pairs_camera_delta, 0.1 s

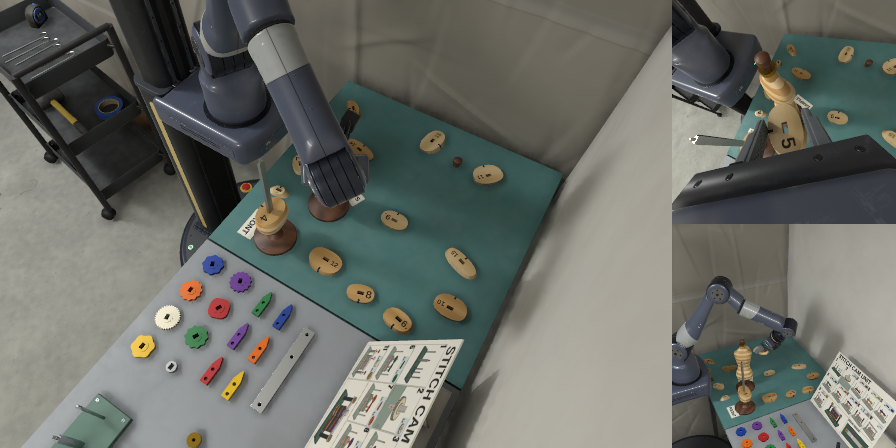R -5 -111 894, -3 -21 98, 100 -2 2, 50. Base. Camera 986, 1 -53 -85

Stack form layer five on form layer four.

position x=-52 y=-14 z=-20 rotation rx=+0.6 ry=+7.9 rz=+12.7 grip=-3 | base forward=+0 left=+0 turn_left=+0.0
